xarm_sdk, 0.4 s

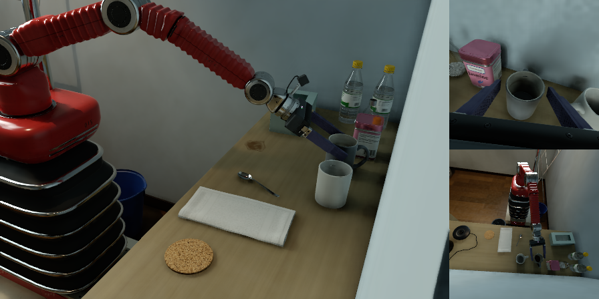R 968 219 79, 83 19 -52, 23 -97 0, 104. Camera 1097 -804 602, -37 79 -49, 90 44 2
arm.set_servo_cartesian([968.3, 218.8, 78.8, 179.8, -58.7, 13.3])
arm.set_gripper_position(689)

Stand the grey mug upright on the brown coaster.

arm.set_servo_cartesian([990.5, 223.2, 63.9, 179.8, -58.8, 13.1])
arm.set_gripper_position(596)
